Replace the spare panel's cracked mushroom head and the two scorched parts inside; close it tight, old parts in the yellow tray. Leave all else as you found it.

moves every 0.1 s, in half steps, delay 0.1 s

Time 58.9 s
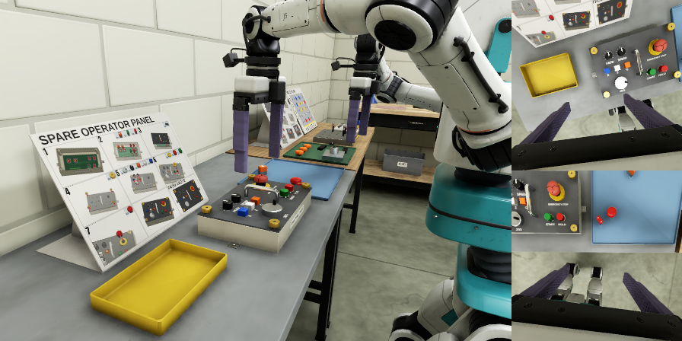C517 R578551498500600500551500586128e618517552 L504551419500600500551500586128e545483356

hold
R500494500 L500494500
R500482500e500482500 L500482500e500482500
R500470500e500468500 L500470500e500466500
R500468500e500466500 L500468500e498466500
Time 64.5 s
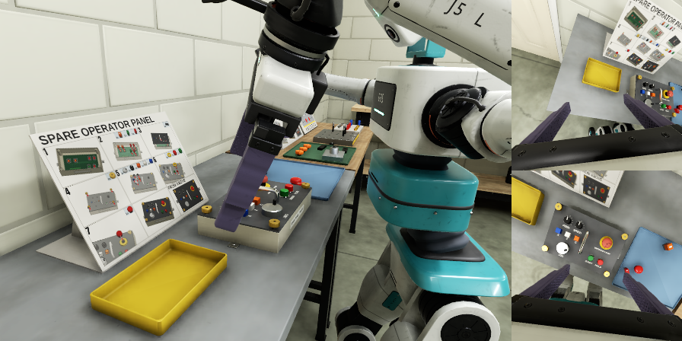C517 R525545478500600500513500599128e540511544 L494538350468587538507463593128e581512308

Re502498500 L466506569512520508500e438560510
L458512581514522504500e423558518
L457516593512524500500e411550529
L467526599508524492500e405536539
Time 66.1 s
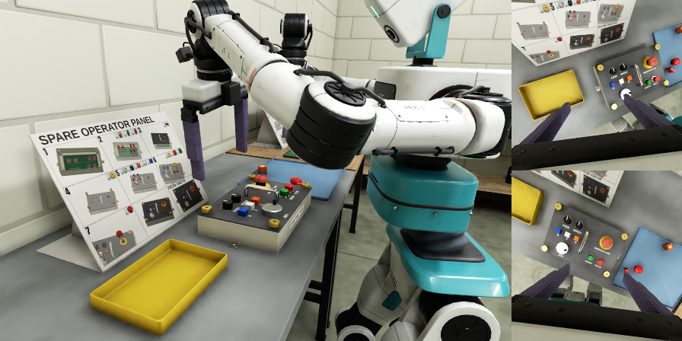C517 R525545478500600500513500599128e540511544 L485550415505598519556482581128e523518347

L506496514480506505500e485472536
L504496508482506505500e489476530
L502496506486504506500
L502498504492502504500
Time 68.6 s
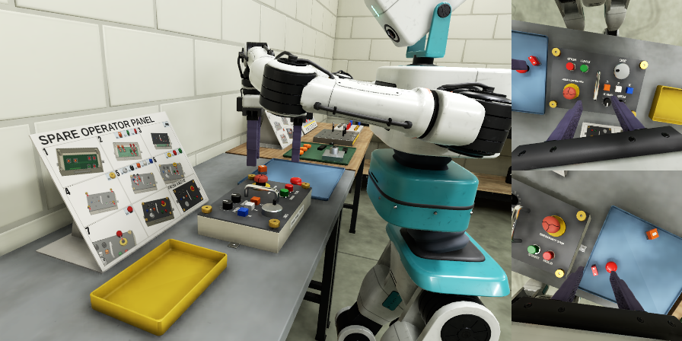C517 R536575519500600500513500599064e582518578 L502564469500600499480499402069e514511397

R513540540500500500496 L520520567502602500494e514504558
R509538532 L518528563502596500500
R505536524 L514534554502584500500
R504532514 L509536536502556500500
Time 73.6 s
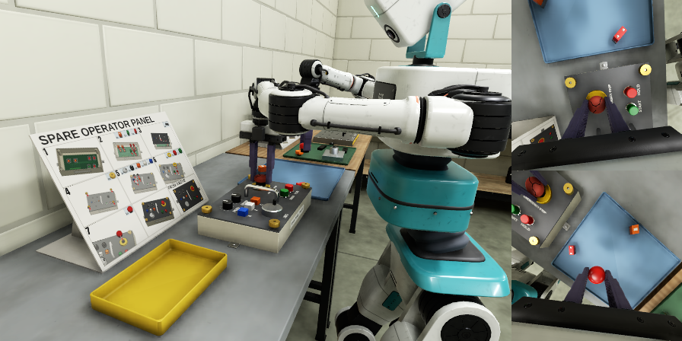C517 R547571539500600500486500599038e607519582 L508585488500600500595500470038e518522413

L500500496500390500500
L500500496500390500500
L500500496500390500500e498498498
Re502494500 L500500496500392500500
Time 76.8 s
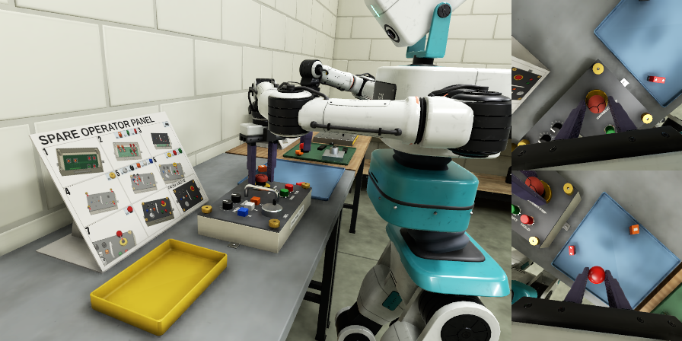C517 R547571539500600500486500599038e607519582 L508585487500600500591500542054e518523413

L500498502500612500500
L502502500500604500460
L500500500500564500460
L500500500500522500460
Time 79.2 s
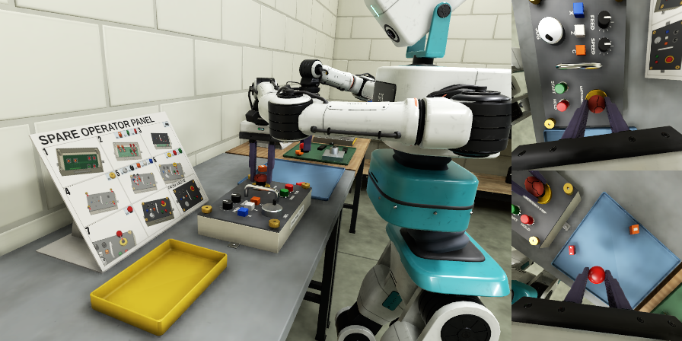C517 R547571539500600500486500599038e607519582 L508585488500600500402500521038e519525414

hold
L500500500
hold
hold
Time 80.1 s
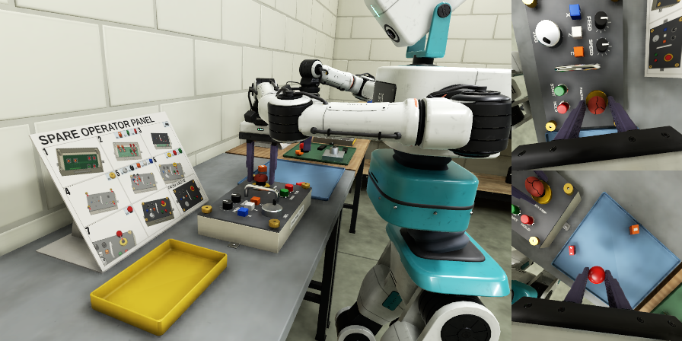C517 R547571539500600500486500599038e607519582 L507585488500600500408500540054e519525413

Re502498500 L500500500498610500500
L500500500500610500500
L500500500500610500500e498492496
L500498500500610500500
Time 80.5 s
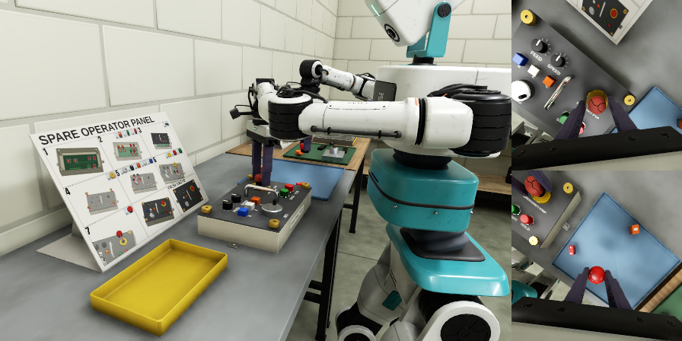C517 R547571539500600500486500599038e607519582 L508585488500600500468500595054e519525414

L500500500500612500500
L500500500500612500500
L500502500500610500500e500494500
L500500500500610500500
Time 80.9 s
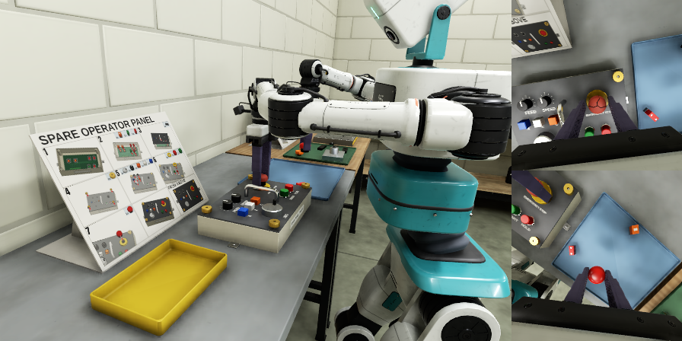C517 R547571539500600500486500599038e607520582 L507585488500600500549500587054e518524413

L500500500500610500500
L502502500500610500500
L500500500500612502500e500496502
L500498500500612502500
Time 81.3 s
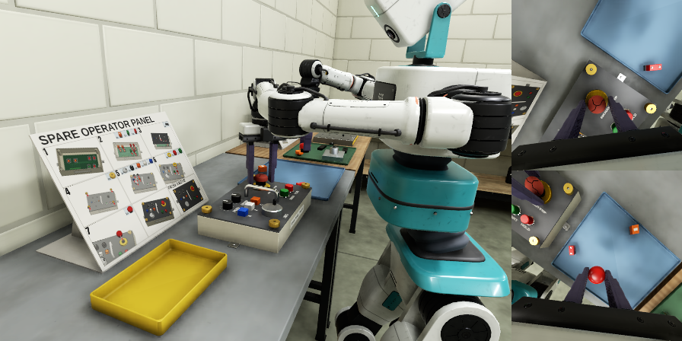C517 R547571539500600500486500599038e607519582 L508585488500600500597499523054e518523413

L500500498500610500500
Re500504500 L500502500500610500500e500494500
L498500500500610500500
L500498500500610500500
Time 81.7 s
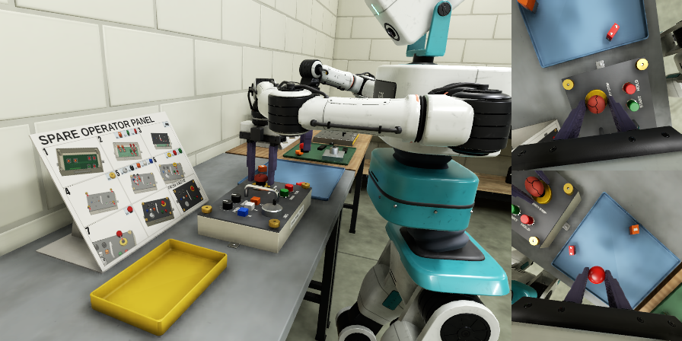C517 R547571539500600500486500599038e607518582 L507585487500600500582500443054e518522413

L502500500500610500500
L500500500500612500500
L500500502500612500500e500494500
L500500500500610500500
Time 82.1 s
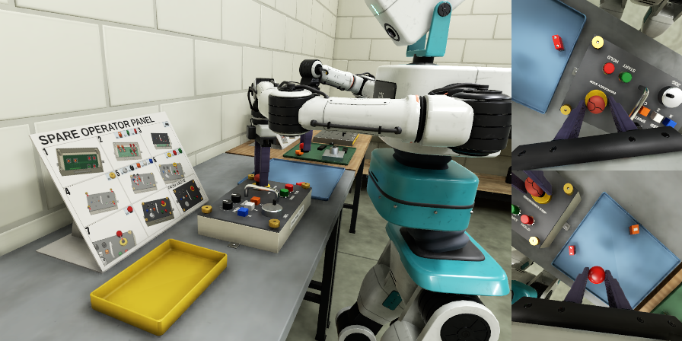C517 R547571539500600500486500599038e607519582 L507585487500600500512500401054e518522413

L500500500500610500500
L500500500502610500500
L500500500502602500460e496494496
L498500500500564500460
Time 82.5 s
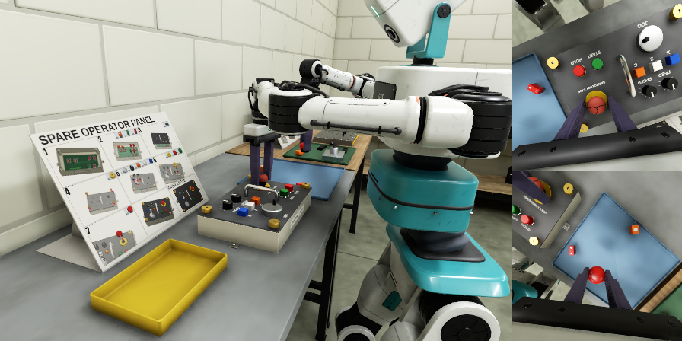C517 R547571539500600500486500599038e607519582 L508585487500600500435500424054e518522413

L500500500500522500460
L502500500500502500460
L500500498500492500490
L500500498500454500490
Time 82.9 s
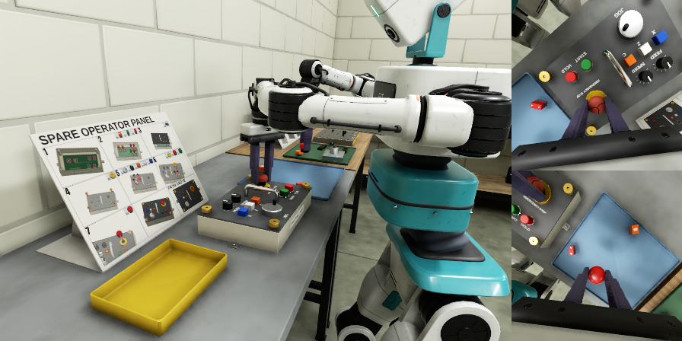C517 R547571539500600500486500599038e607519582 L508585488500600500422500437038e518521413

L500500498500412500490
L500500498500390500500
L500500498500388500500e498496500
L498500498500388500500
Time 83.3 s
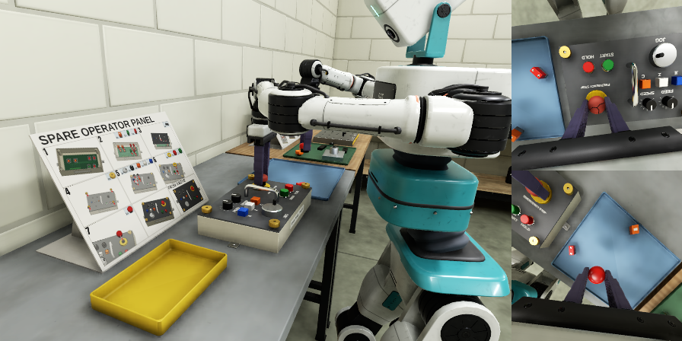C517 R547571539500600500486500599038e607519582 L508585488500600500476500403038e518522413

L498500498500388500500
L498500498500388500500
L500500498500388500500
L500500498500388500500e498496500
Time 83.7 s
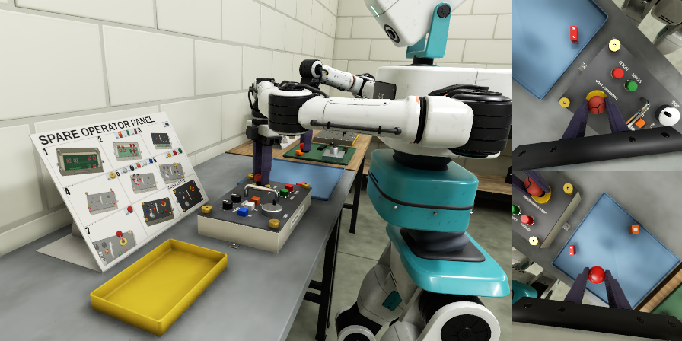C517 R547571539500600500486500599038e607519582 L508585488500600500556500417038e518522413

L500500498500388500500
L500500498500388500500
L500500498500388500500
L500500498500388500500
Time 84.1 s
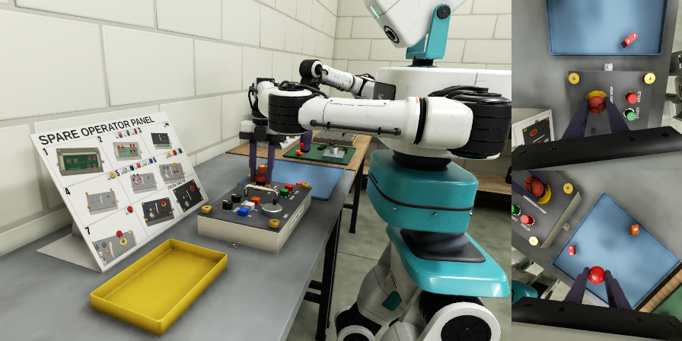C517 R547571539500600500486500599038e607520582 L508585488500600500599500486038e518522413

L500500498500390500500e500502498
L500500498500390500500
L500500498500388500500e500502500
L500502498500388500500
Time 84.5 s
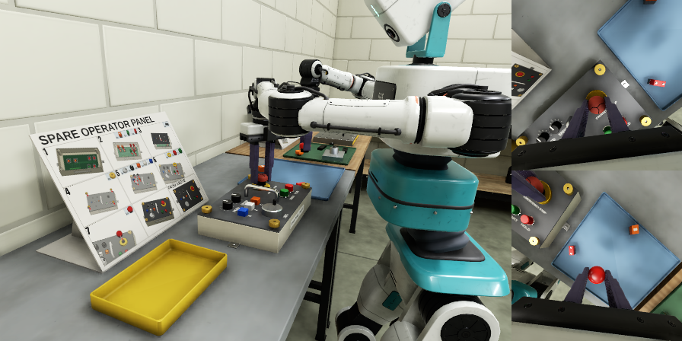C517 R547571539500600500486500599038e607519582 L507585488500600500577500564038e518523414

L500502498500388500500e500502498
L500502498500388500500
L500502498500388500500
L500502498500390500500e498502498
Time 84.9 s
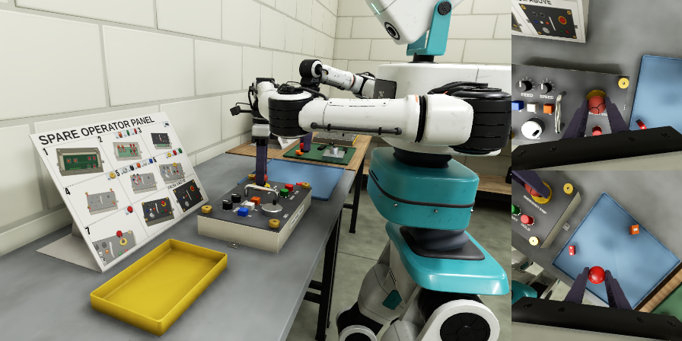C517 R547571539500600500486500599038e607518582 L507585488500600500503500600038e519523414

Re500506500 L500502498500390500500
L500502498500388500500
L500502498500388500500
L500502498500390500500
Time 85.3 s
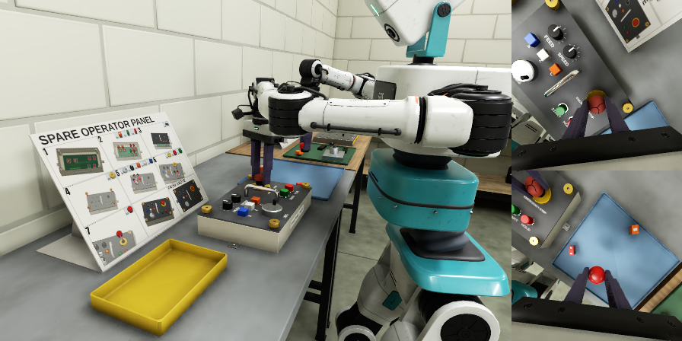C517 R547571539500600500486500599038e607519582 L507585488500600500428500569038e518523414

L500502498500398500516
L500502498500436500500
L500502498500476500500
hold
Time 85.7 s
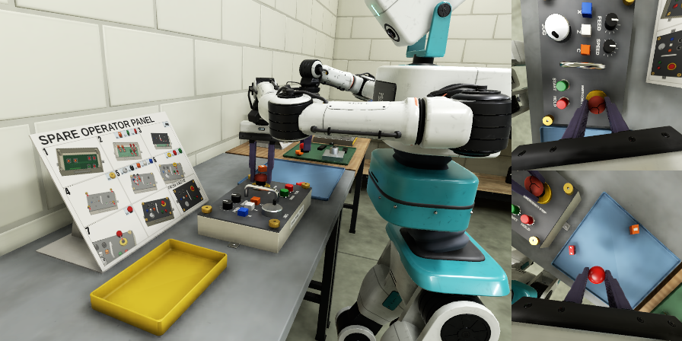C517 R547571539500600500486500599038e607519582 L508585488500600500401500517039e519525414

hold
hold
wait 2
L500500500500548500500
L500500500500594500500
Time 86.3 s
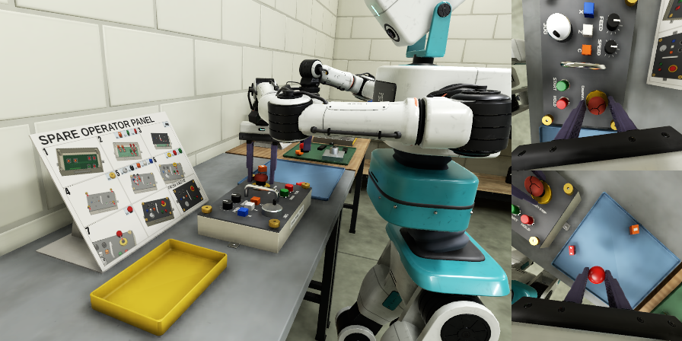C517 R547571539500600500486500599038e607519582 L508585487500600500401500516054e519525414

L500500500500610500500e500492502
Re500502500 L500500500500610500500
L500500500500610500500e500492500
Re500504500 L500500500500610500500
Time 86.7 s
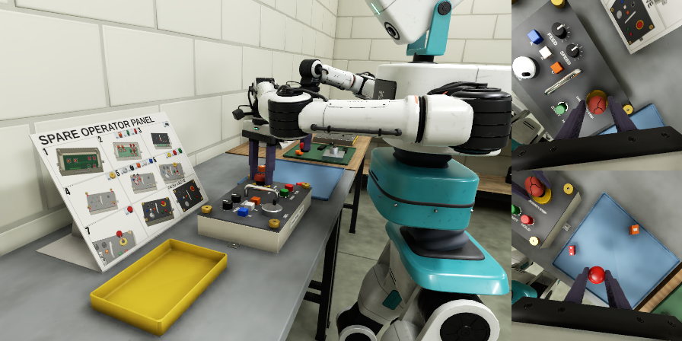C517 R547571539500600500486500599038e607518582 L508585487500600500440500580054e519524414

L500498502500610500500
L500502500500610500500e500498502
Re500500500 L500498500500612500500
L500502498500612500500e498490496
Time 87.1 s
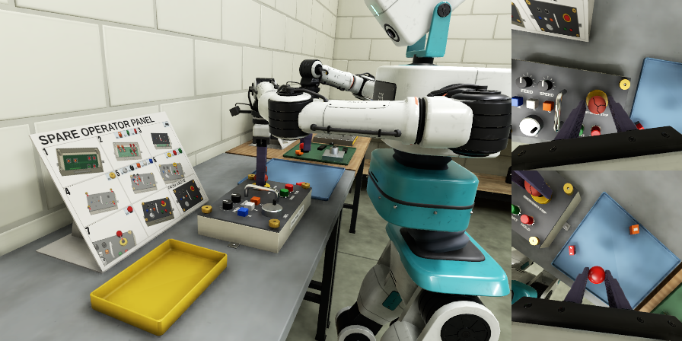C517 R547570539500600500486500599038e607518582 L507585488500600500519500598054e519524414

L500502500500610500500
L498498502500610500500
L502500500500610500500
L500500500500610500500
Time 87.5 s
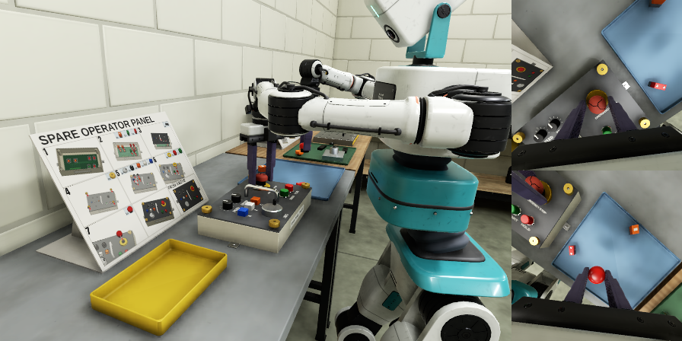C517 R547571539500600500486500599038e607519582 L507585488500600500586500551054e518523413

L500500500500610500500e500496500
L500500500500610500500
L500500500500612502500
L500500500500612500500
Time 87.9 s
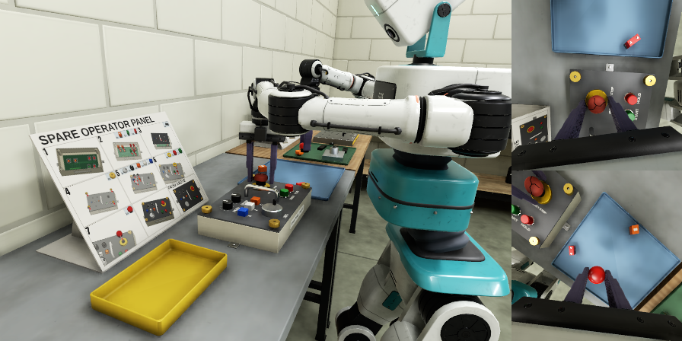C517 R547571539500600500486500599038e607519582 L507585488500600500596500471054e518522413

L500500500500610500500e498490500
L500500500500610500500
L500500500500610500500
L500500500500610500500
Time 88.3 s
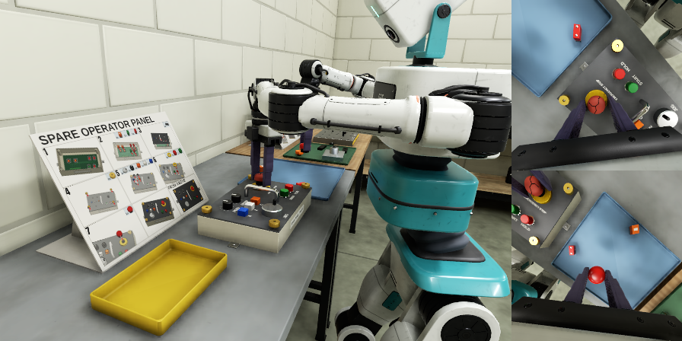C517 R547571539500600500486500599038e607519582 L507585487500600500542500409054e518521413

L500500500500610500500
L500500500502604500460e498494498
L500500500502564500460
L500500500500522500460
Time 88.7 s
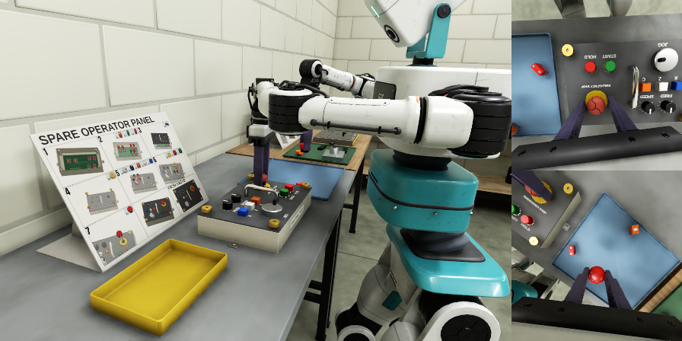C517 R547571539500600500486500599038e607519582 L508585488500600500463500407054e518521413

L500500500
L498500498500492500460
L498500498500452500500
L498500498498410500500
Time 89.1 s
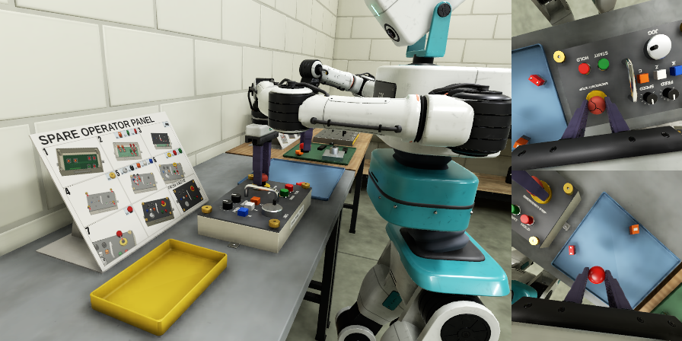C517 R547571539500600500486500599038e607519582 L508585488500600501456501410038e518521413

L498500498500392500500
L498500498500390500500e498496500
L498500498498388500500
L498500498498388500500
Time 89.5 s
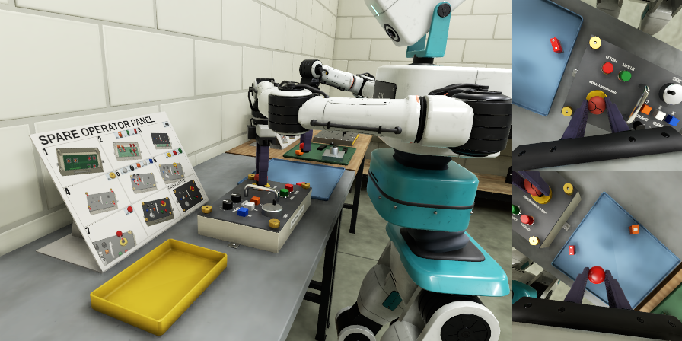C517 R547571539500600500486500599038e607519582 L508585488500600501527500404038e518522413

L498500498498388500500
L498500496498388500500
L498500496500388500500e498496500
L500500496500388500500
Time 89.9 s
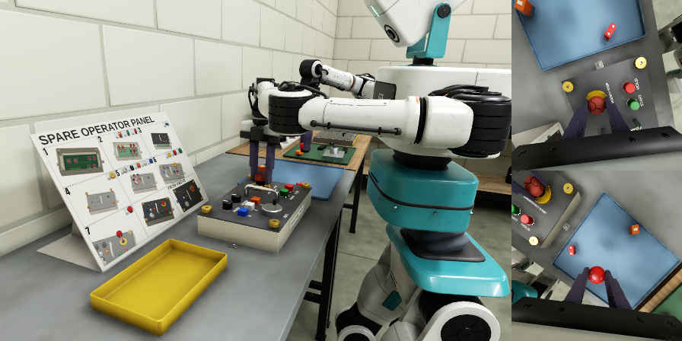C517 R547571539500600500486500599038e607519582 L508585488500600500590500456038e518523413

L500500496500388498500
L500500496500390498500
L500500496500390500500
L500500496500388498500e498498500
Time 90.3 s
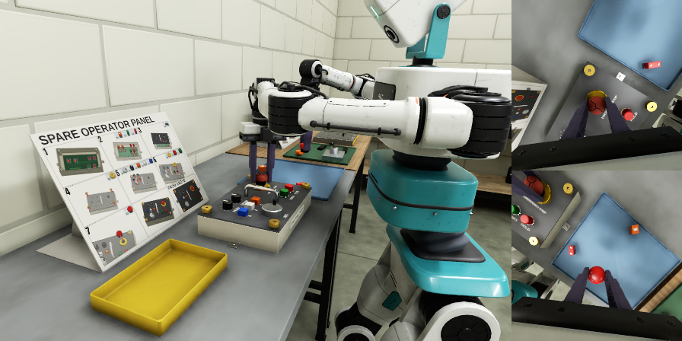C517 R547571540500600500486500599038e607519582 L507585488500600500593500537038e518523413

Re502496500 L500500496500388498500
L500500498500388500500
L500502498500388500500
L500502498500388498500
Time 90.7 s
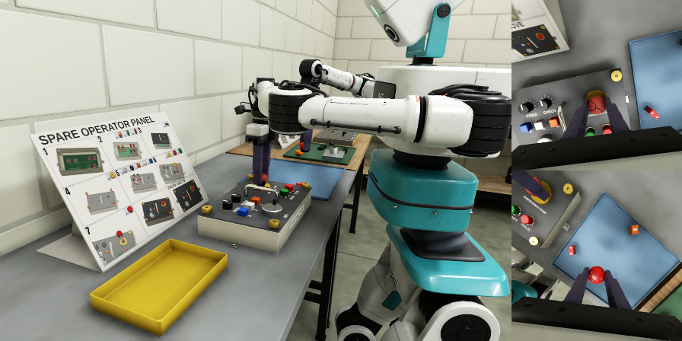C517 R547570540500600500486500599038e607519582 L507585488499600500534500594038e518522414

L500502498500390500500
L500502498500390500500
L500502498502388500500
L500502498500388500500e500506496
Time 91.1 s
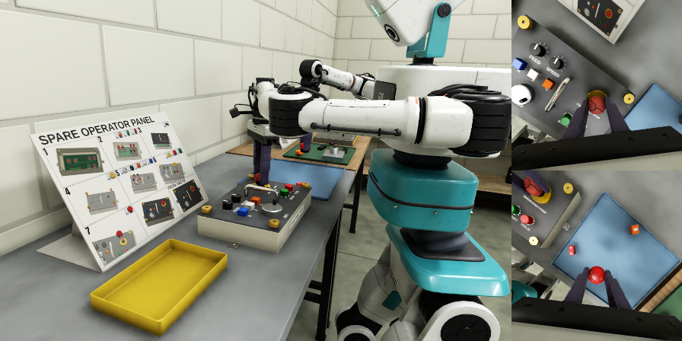C517 R547571539500600500486500599038e607519582 L507585488500600500453500588038e519524414

L500502500500390500500
L500500500500398500500
L500496500500436500500e500500496
Re500506500 L500492500
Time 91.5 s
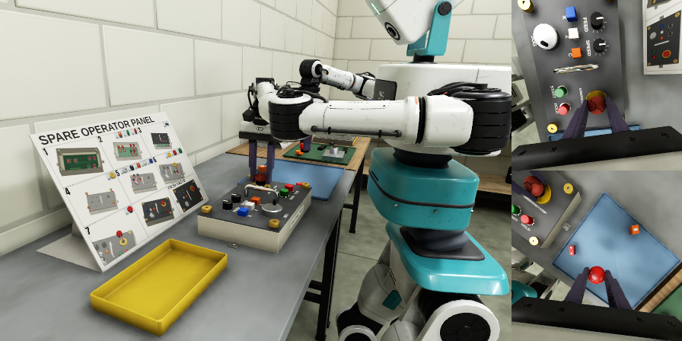C517 R547571539500600500486500599038e607518582 L508585488500600500404500526038e519525414

L500494500500496500500
hold
hold
hold
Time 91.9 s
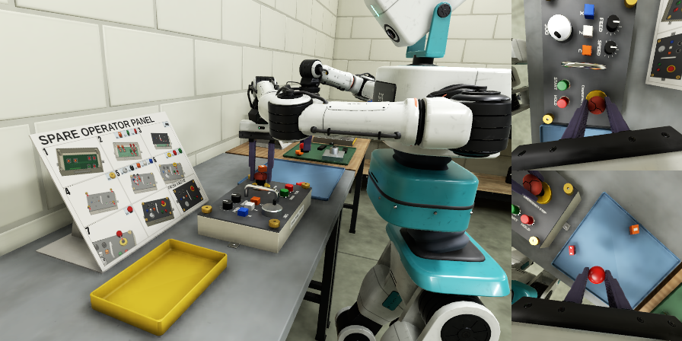C517 R547571539500600500486500599038e607519582 L507584488500600500401500516038e519525414

hold
hold
L500476500e498478496
R498500496 L498452494500502500500e496468494
R485500482500492500500 L489444470500508500500
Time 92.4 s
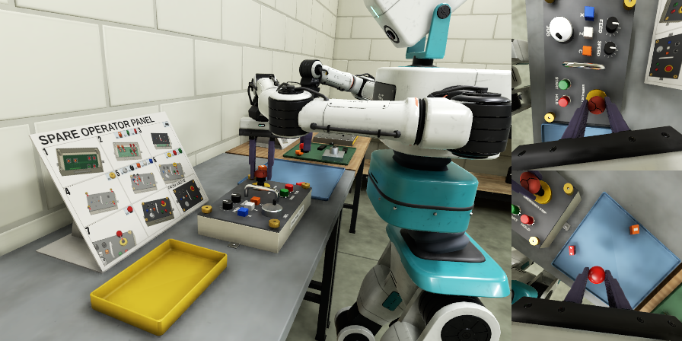C517 R547571539500600500486500599038e607519582 L507580487500600500401500516038e519523414

R469502461500484500500 L478452443500516500500
R454506439500476500500 L466472421500522500500
R442506422500470502500 L461490409500526500500
R438506416500468502500 L461500405498526498500
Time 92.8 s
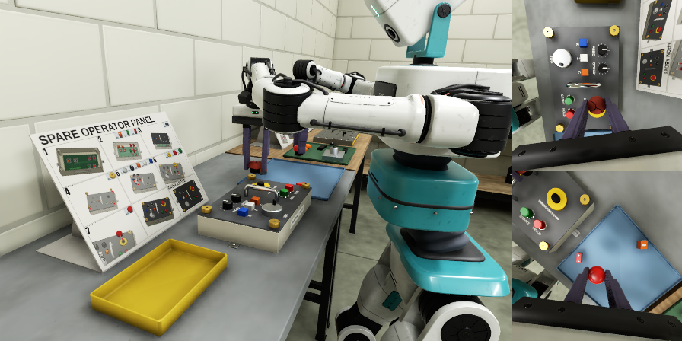C517 R539571529501600500473500596038e595518581 L502572474499600501404499529038e515519404

R437506414500466502500e389490461 L461502403498526498500e488504416
R437506414498466500500e395488453 L461500405498526500500e495498414
R437504414498466500500 L459498403498528500500
R437506414500466502500 L461500403498528500500
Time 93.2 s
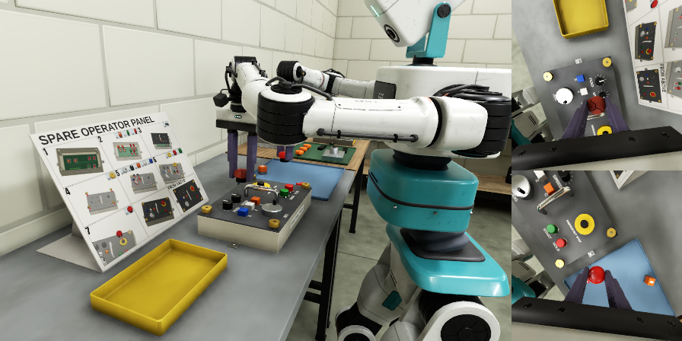C517 R525573511501600500449501586038e570516573 L493572453499600500412499548038e513520384

R438506416500466502500 L461500405500526500500
R440508420498468502500 L461500405500526500500
R446510428498472502500 L461500405498526498500
R461518451500482502500 L461500405498526500500
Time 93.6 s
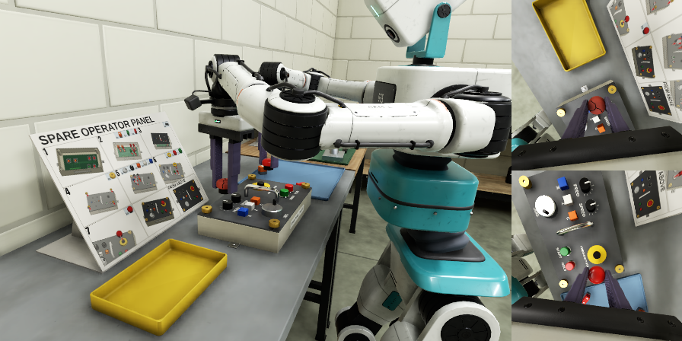C517 R512574493501600500429501571038e551516558 L484572432500600501424499565038e515521367

R479524475500490502500 L459500405498528500500e520494441
R492518492 L461500405500528500500e522492445
L461500405500526500500
L461500405498526502500
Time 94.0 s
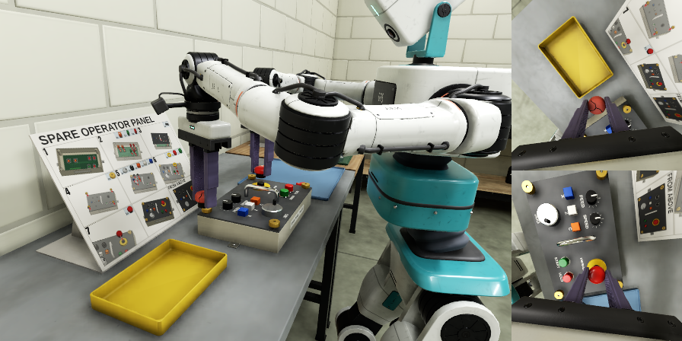C517 R507578488500600500425500566038e545518552 L475572411500600501439500579038e519521354

L459500405498526502500
L459500405498528500500
L461504407500528500500
R500500500 L466526419500530500500
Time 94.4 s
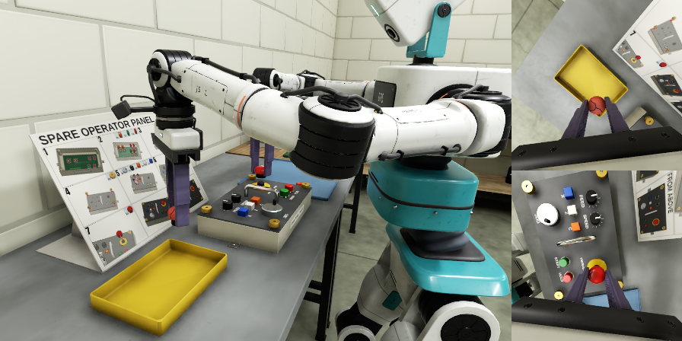C517 R507578488500600500425500566038e545518552 L466572390501600500457500590038e523521346

L474554437498532502500
L485580466498530502500e512524484
L496592490500528502500
L500586500500524500500
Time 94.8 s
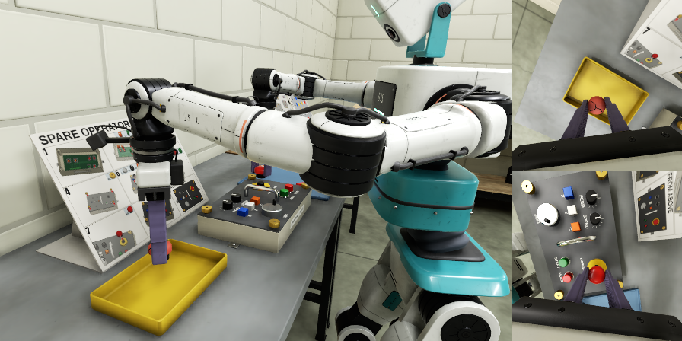C517 R507578488500600500425500566038e545518552 L461585379500600500478500598038e526525342

L500572500500518500500
L500552502500510500500
L500534500
L500518500
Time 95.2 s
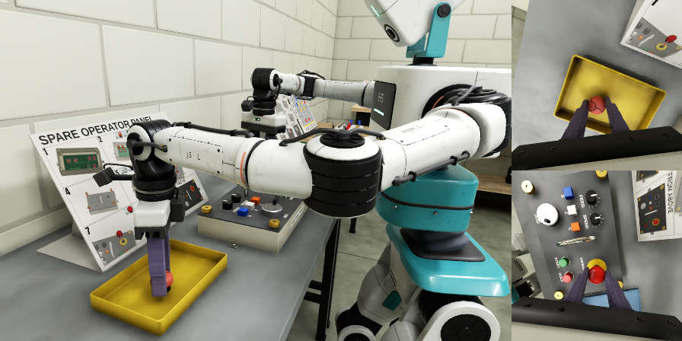C517 R507578488500600500425500566038e545518552 L461600379501600500489500599038e526531342

L500506500500500502500
hold
hold
R500510500 L500500500500500498516
